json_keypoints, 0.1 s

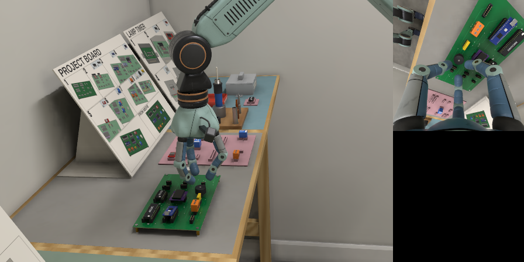R 511 133 910, 1 1 -100, 99 -10 1, 28, tips 0 -22 146, 19 11 146, -19 11 146. Camera 397 1049 1354, 11 -93 -36, -99 -9 -8
{"arm": {"points": [510.1, 132.1, 1029.7, 487.4, 135.9, 909.5, 535.4, 130.9, 909.9], "thumb": [0.0, -22.3, 146.4], "index": [19.4, 11.1, 146.5], "middle": [-18.9, 10.8, 145.9]}}

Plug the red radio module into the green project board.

{"arm": {"points": [513.4, 123.2, 1034.6, 490.0, 127.1, 914.4, 539.3, 122.0, 914.8], "index": [19.8, 11.1, 146.6], "middle": [-20.1, 11.3, 146.8]}}
